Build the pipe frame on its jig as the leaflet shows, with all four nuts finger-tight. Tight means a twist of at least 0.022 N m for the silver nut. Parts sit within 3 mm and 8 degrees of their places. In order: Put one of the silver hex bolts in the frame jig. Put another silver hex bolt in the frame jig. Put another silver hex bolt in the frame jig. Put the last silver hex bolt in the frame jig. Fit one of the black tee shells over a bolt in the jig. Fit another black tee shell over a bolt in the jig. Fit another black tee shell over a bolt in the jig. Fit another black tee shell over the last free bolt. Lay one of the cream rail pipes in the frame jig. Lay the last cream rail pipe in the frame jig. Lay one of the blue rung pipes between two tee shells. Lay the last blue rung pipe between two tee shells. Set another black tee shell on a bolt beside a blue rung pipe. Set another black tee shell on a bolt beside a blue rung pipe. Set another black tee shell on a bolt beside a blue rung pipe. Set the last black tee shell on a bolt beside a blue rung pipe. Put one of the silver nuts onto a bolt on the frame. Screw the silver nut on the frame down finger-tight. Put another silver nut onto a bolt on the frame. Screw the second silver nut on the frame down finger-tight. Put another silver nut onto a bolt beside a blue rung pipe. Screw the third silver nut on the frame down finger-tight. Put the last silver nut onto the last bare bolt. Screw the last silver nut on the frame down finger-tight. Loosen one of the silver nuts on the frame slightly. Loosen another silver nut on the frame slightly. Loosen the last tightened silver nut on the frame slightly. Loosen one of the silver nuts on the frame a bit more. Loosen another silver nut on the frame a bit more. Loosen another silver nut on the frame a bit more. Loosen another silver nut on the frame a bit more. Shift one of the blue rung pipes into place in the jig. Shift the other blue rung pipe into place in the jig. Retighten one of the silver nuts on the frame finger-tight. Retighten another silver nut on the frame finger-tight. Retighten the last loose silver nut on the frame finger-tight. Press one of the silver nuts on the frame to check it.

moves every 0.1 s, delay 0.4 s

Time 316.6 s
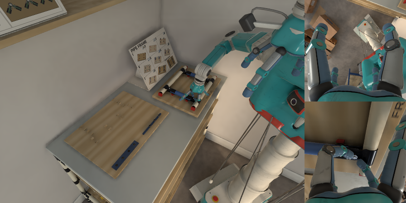C545 R563694453494600504521505402015t500486611i595500610m500514611r408500612e616624501 L562559322500600500453500588126t500573623i573500623m500427623r427500623e620539294

hold
hold
R500500500t500505500m500495500r496500496
R500501500500500500500
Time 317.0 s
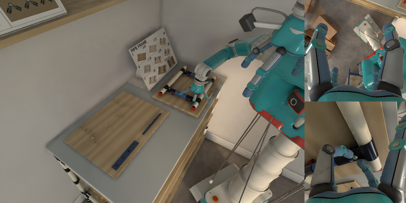C545 R562694453494600504470502405015t500486612i595500610m500514612r408500612e622633497 L562559322500600500453500588126t500573623i573500623m500427623r427500623e620539295

R501500500500501500500t500506499m500494499
R501499500500502500500t500506499m500494499
R501498500500502500500t500501499m500499499
R500499500499505500500t500503497i500500499m500494495r497500497
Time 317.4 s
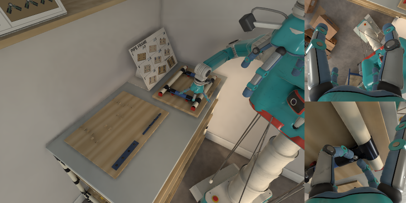C545 R562695453494600504469502405009t500489612i595500610m500512612r408500612e622634497 L562559322500600500453500588126t500573623i573500623m500427623r427500623e620539295

R500500500499517501500i499500501r498500498
R500499500498529501500t500504498m500493496r499500499
R500499500498534501500t500505498i499500500r499500499
R500499500498532501500t500505497i499500501m500492495r499500499e511521484
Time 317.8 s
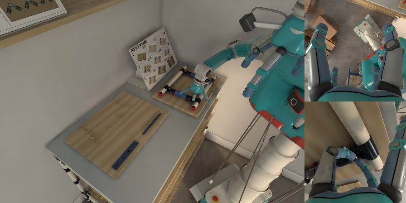C545 R562695453494600504465501406005t500491611i595500610m500510611r408500612e622634496 L562559322500600500453500588126t500573623i573500623m500427623r427500623e620539295

R500499500499520501500t500506496i498500501m500491494r499500499
Ri496500503m500490493r499500499
R500499500t500507495m500489492r499500499
Ri495500503m500488492r499500499
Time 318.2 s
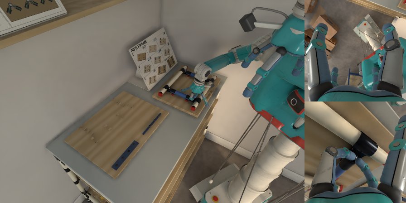C545 R562695453494600503427498432005t500491611i592500612m500510612r410500614e626642491 L562559322500600500453500588126t500573623i573500623m500427623r427500623e620539294

R500499500500500500500t500506496i497500502m500490494
Rt500502499i501500500m500497498r499500499
R500498500t500499500i503500498m500501500
Rt500498500m500503500
R500497500t500496500m500504500
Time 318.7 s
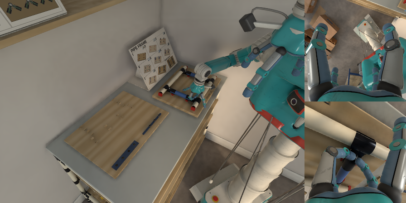C545 R562695453494600504422498437005t500491611i587500616m500510612r413500616e627644490 L562559322500600500453500588126t500573623i573500623m500427623r427500623e620539294

Rt500495500i502500498m500505500r495500496
Ri504500497m500503500r495500497
Ri505500496r491500493
Ri505500496r493500495
R501499501500496500500r495500496
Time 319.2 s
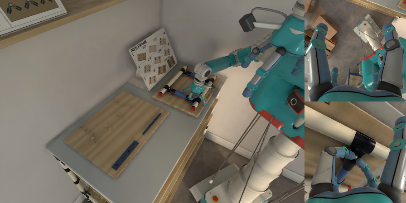C545 R562694453494600504422498437012t500488611i589500614m500513611r415500618e627643490 L562559322500600500453500588126t500573623i573500623m500427623r427500623e620539294

R501499501501478499500r495500496
R500498500503458499500i502500499
R500498500503449498500
R500499500503448498500
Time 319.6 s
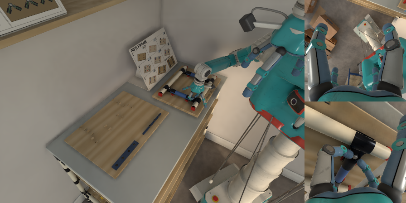C545 R562694453494600503424498435015t500486611i595500610m500514612r408500612e627643490 L562559322500600500453500588126t500573623i573500623m500427623r427500623e620539294

R501499500503448498500e483471515
R501498500503451498500i501500499
R501498500501469499500
hold
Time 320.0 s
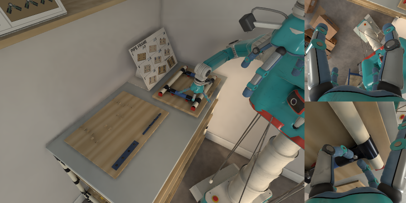C545 R562695453494600504485503401015t500486611i596500609m500514612r404500609e619630498 L562559322500600500453500588126t500573623i573500623m500427623r427500623e620539294

R500499500500499500500
hold
Rt500504501m500495500
R500500501
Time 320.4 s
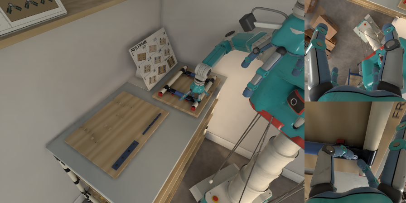C545 R562694453494600503532505405015t500486611i595500610m500514612r404500609e615622502 L562559322500600500453500588126t500573623i573500623m500427623r427500623e620539294

Rt500504500m500494499
R501501500500502500500t500504500m500494499
R501500500500504500500t500504501i501500499m500499500
R500500501500505500500t500504501
R500500501499508500500t500502498m500494496
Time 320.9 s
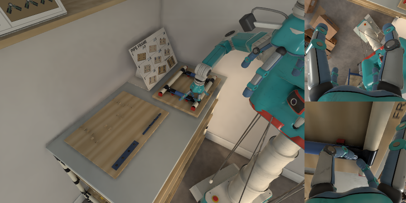C545 R562694453494600504532506405007t500490611i595500610m500511612r404500609e615622502 L562559322500600500453500588126t500573623i573500623m500427623r427500623e620539294

R500500500499521501500t500506494i499500501m500484487r502500502
R500500500498535501500t500512488i497500503m500476477r505500504e515524490
R500500501498542501500t500514487i494500505m500476476r507500505
R501500501498543502500i493500505m500475476r506500505
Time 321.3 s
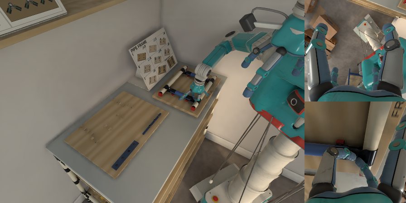C545 R562694453494600504526505404003t500494611i595500610m500510612r404500609e616624501 L562559322500600500453500588126t500573623i573500623m500427623r427500623e620539295

R501500501498544502500i494500504r505500504
R501500501497544502500i496500503r506500504
R501500501497544501500i494500504m500475475r505500503
R500500501498544501500e511527478
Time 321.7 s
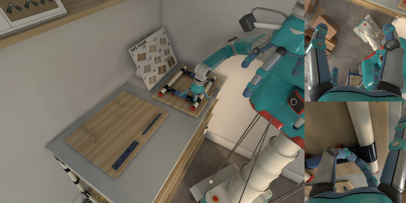C545 R562695453494600504475502403003t500493610i591500613m500509611r410500614e622634496 L562559322500600500453500588126t500573623i573500623m500427623r427500623e620539294

R501500501498543501500i498500501r504500502
R501500501498540502500i499500500r505500503
R501500501499526501500i499500500r505500503
Ri497500501r504500502
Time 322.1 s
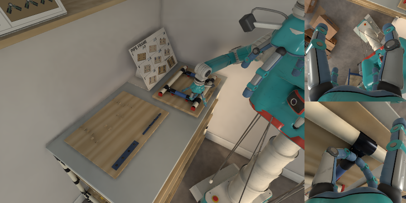C545 R562695453494600503421497439002t500493610i584500618m500509612r416500618e628645488 L562559322500600500453500588126t500573623i573500623m500427623r427500623e620539294

Ri496500502
Ri495500502
Rt500511491i497500501m500480482r501500500
R501498502t500504497i501500500m500492495r499500500
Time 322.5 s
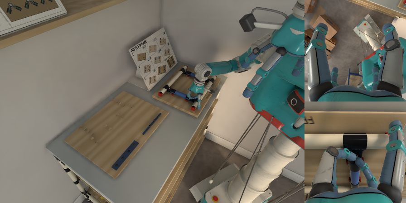C545 R562695453494600503402495480002t500493610i581500619m500509612r420500620e630651482 L562559322500600500453500588126t500573623i573500623m500427623r427500623e620539294

R501497502500497500500t500499500i503500499m500501500
R501496502502477499500t500497500i503500499m500502500
R500495501503456498500t500496500m500504500
R500496500503446498500t500495500m500505499e486471526
R501498500503444498500t500496500i508500495r493500495e486470523
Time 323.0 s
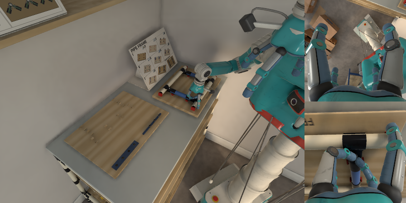C545 R562694453494600503403495478003t500493610i579500620m500509612r421500621e630651483 L562559322500600500453500588126t500573623i573500623m500427623r427500623e620539294

R501498500503445498500t500497501i510500493r488500492
R501498500503445498500t500498501i511500493r487500491
R500500500503445498500i510500493r489500492
R500501501503449498500r493500494e481472512
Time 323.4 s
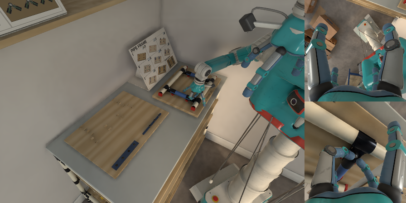C545 R562694453494600504444500417012t500488610i581500619m500513612r420500620e625638494 L562559322500600500453500588126t500573623i573500623m500427623r427500623e620539294

R500500500502469499500i504500497r495500496
R500499500501489500500
R501498500500498500500
hold
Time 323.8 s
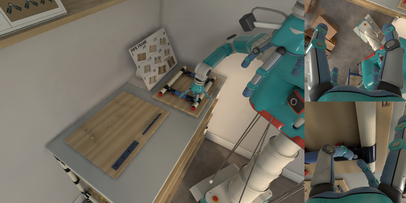C545 R562694453494600504522505403015t500486611i594500610m500515611r407500611e616624501 L562559322500600500453500588126t500573623i573500623m500427623r427500623e620539294

R500499501t500504500m500495500
R500500500t500505500
R500501500m500494499
R500501500500502500500t500504500m500494499
R500500500500504500500t500504501m500497500
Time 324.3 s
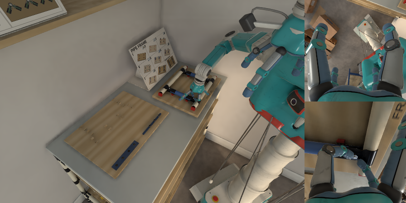C545 R562694453494600504532506405015t500486611i596500609m500515611r404500608e615623501 L562559322500600500453500588126t500573623i573500623m500427623r427500623e620539295

R500500501500504500500t500504501m500501500
R500500501499507500500t500502498m500494496
R501501500498522501500t500507493i497500502m500484487r503500502
R501501500498537501500t500512488i495500504m500476477r505500504
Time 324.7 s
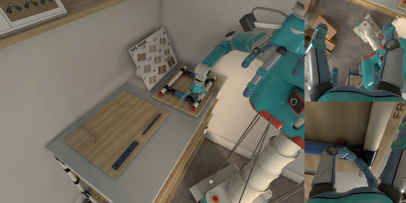C545 R562695453494600504530505405004t500492610i596500609m500509611r404500609e615623501 L562559322500600500453500588126t500573623i573500623m500427623r427500623e620539295

R500500500498544502500t500514487i495500504m500475475r505500504e517528486
R500500500498546502500i495500504m500475476r505500504
R500500500497546502500i495500504r505500504
R501500501497546502500i494500504r505500504
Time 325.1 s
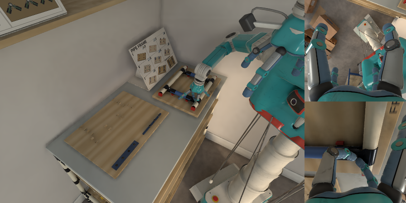C545 R562695453494600503506504400003t500493610i594500610m500510612r406500610e619628499 L562559322500600500453500588126t500573623i573500623m500427623r427500623e620539295

R501500501497546501500i494500504m500476476r506500504e514529478
R501500500498546501500i494500504r506500504
R501500500498546502500i494500503r505500503
R501500500497542502500i494500503r504500503
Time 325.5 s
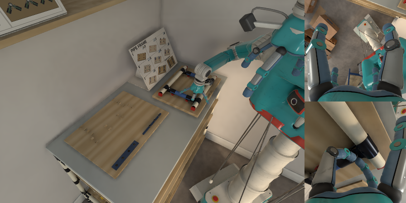C545 R562695453494600503442499418003t500493610i589500615m500509611r411500615e626640492 L562559322500600500453500588126t500573623i573500623m500427623r427500623e620539294

R501500500498527501500
Ri495500502r502500501
R501500502500503499500r498500498
hold
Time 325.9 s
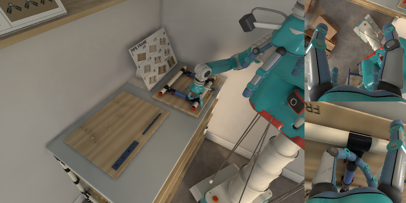C545 R562695453494600504404495473003t500493610i581500619m500509612r417500619e631651482 L562559322500600500453500588126t500573623i573500623m500427623r427500623e620539295

hold
R501499502t500511491m500480482r496500498
R500498502501496500500t500504497m500492495r499500499
R500496502502476499500t500499500i501500500m500501500r501500500
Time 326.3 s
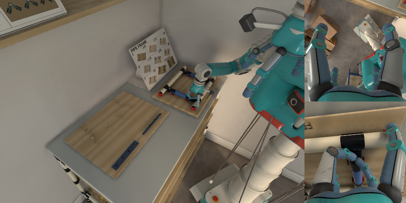C545 R562695453494600503401495488003t500493610i576500621m500509612r420500621e631653481 L562559322500600500453500588126t500573623i573500623m500427623r427500623e620539295

R500495502503455498500t500498500m500502500r501500501
R500496501503444498500t500496500m500504500r502500502
R501498500503442498500t500494501i509500495m500506500r494500496e487468526
R501498500503442498500i512500493m500504500r492500495
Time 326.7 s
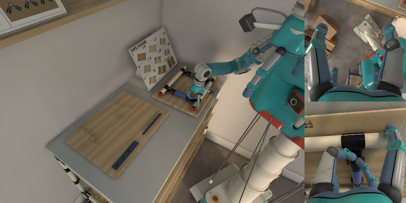C545 R562694453494600504404496472003t500493610i576500621m500509612r420500620e629650484 L562559322500600500453500588126t500573623i573500623m500427623r427500623e620539295

R501498500503443498500i511500493r487500491
R500500500503443498500t500498500i510500493m500501500r489500492
R500501500503446498500t500499500i508500494r494500495e481470513
R501500500502467498500r496500497
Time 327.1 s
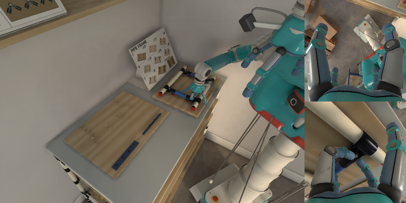C545 R562694453494600504460501408013t500487611i583500618m500514611r418500620e623635496 L562559322500600500453500588126t500573623i573500623m500427623r427500623e620539295

R501499500501489499500i504500497r495500496
Ri503500498
hold
R500499501500502500500i501500499
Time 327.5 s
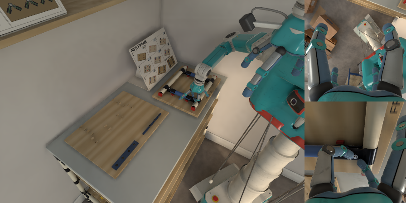C545 R562694453494600504530505405015t500486611i593500611m500514612r408500612e615623501 L562559322500600500453500588126t500573623i573500623m500427623r427500623e620539294

R500499501499513501500r499500499
R500498500498525501500
R501498500498530501500t500499501
R500499500499528502500i502500498
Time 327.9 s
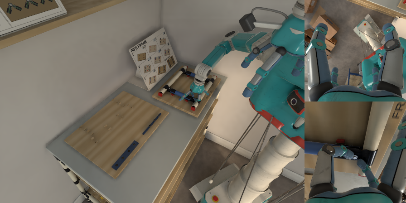C545 R562694453494600504531506405015t500486611i596500609m500514611r404500609e615623501 L562559322500600500453500588126t500573623i573500623m500427623r427500623e620539294

R500499500499517501500i502500498e508513494
hold
Ri502500498
hold
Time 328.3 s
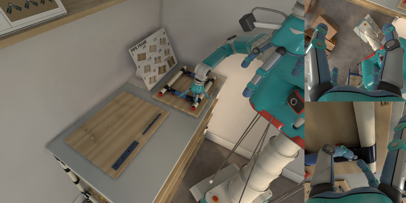C545 R562695453494600504490503401015t500485611i593500611m500514611r405500609e619630499 L562559322500600500453500588126t500573623i573500623m500427623r427500623e620539294

Rt500505500i504500496m500495500
R500499500i504500496
R500500500t500505500m500494500
R500500500500501500500t500505499m500494499
R501499500500502500500t500505500m500494500
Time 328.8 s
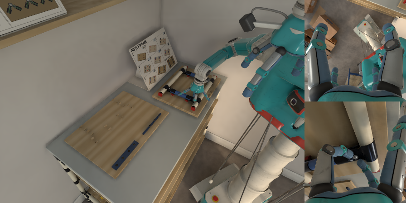C545 R562694453494600503486503401016t500485612i592500612m500514611r405500610e620631498 L562559322500600500453500588126t500573623i573500623m500427623r427500623e620539295

R501499500500503500500t500503498m500496497r499500499
R501500500500505500500t500504496i502500498m500494494r501500500
R500501500499517501500i501500499r501500501
R500500500498530501500r501500501
